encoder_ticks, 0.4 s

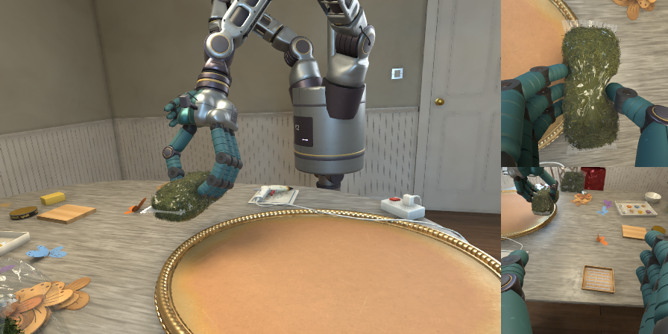R joints 14 39 0 134 125 48 -104, 674 -35 288, 63 66 -41, 73 -68 5, 202, tips 0 -119 232, 37 116 235, 0 116 235, -37 116 235. L joints 13 49 -9 84 133 -23 -29, 857 494 159, 34 21 -92, 65 -75 7, 68, tips 0 54 232, 37 -41 235, 0 -42 235, -37 -42 235. Torso joints 171. Camera 1058 1201 376, -43 -87 -24, -89 46 -6
2206,2493,2049,3572,3466,2598,867,202,0,-119,232,37,116,235,0,116,235,-37,116,235,2195,2610,1951,3005,3563,1787,1721,68,0,54,232,37,-41,235,0,-42,235,-37,-42,235,171

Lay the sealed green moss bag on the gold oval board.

2205,2491,2049,3573,3468,2597,867,202,0,-119,232,37,116,235,0,116,235,-37,116,235,2272,2566,1957,3041,3590,1810,1651,64,0,52,232,37,-39,234,0,-41,234,-37,-40,235,170
